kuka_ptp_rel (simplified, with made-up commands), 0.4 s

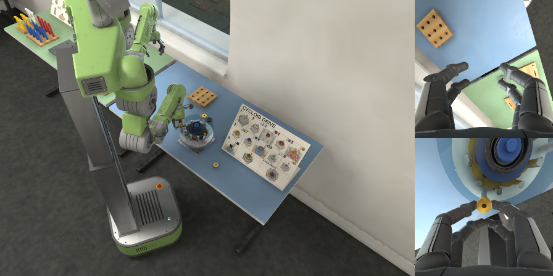R joints -55 -19 56 52 145 109 -73, 299 114 140, -1 0 -100, 5 -100 0, 20, tips 18 -17 146, 18 19 146, -18 6 142, -18 -5 142. L joints 58 -27 87 57 113 156 51, 282 519 350, 1 0 -100, -100 6 -1, 56, tips 19 36 146, 18 -36 146, -18 -36 146, -18 36 146. Torso joints 847. Base. Camera 17 -1002 1462, 24 58 -78, 94 -34 4

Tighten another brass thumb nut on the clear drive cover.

R: PTP_REL {A1 0.03, A2 5.30, A3 -7.05, A4 3.19, A5 -0.51, A6 1.29, A7 49.08}
R: GRIP(5.1)
R: SET_thumb({thumb_x -0.1, thumb_y -3.4, thumb_z 1.6})
R: SET_index({index_x 0.0, index_y 4.2, index_z 3.5})
R: SET_middle({middle_x 0.0, middle_y 5.1, middle_z 3.1})
R: SET_ring({ring_x 0.0, ring_y -4.4, ring_z 2.9})
L: PTP_REL {A1 -0.08, A2 -0.12, A3 0.08, A4 0.08, A5 -0.06, A6 0.03, A7 0.04}
L: GRIP(56.1)
